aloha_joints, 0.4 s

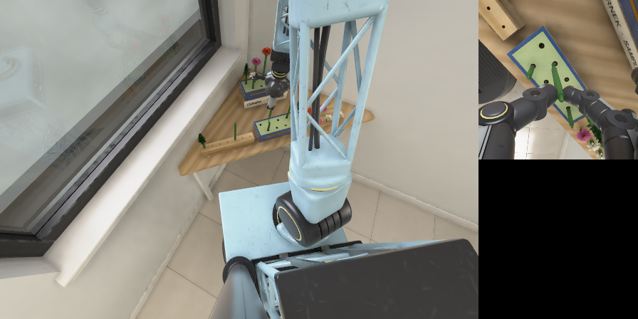R joints -19 23 -28 127 19 29 6, 576 -57 987, 8 -4 -100, 87 -48 9, 3, tips 0 -12 175, 30 95 176, 0 14 177, -30 96 176. Torso joints 537. Camera 1 193 1666, 42 -7 -90, -16 -99 0
[-0.330, 0.394, -0.488, 2.225, 0.325, 0.503, 0.107, 0.02, 0.000, -0.012, 0.175, 0.030, 0.095, 0.176, 0.000, 0.014, 0.177, -0.030, 0.096, 0.176, 0.537]

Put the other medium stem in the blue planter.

[-0.324, 0.401, -0.488, 2.223, 0.315, 0.489, 0.121, 0.00, 0.000, 0.015, 0.159, 0.030, 0.094, 0.177, 0.000, -0.027, 0.151, -0.030, 0.096, 0.176, 0.538]
